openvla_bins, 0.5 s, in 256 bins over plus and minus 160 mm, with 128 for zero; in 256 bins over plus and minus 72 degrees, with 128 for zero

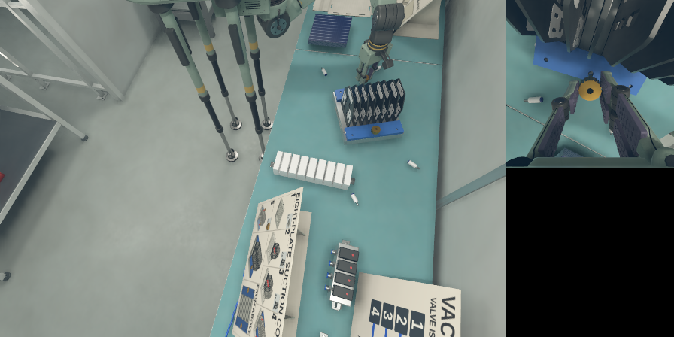R 422 -344 997, 13 39 91, -92 40 -4, 28. Base. Camera 947, -13 -38 -91

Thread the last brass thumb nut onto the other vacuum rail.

129 136 141 128 128 128 1 128 128 128
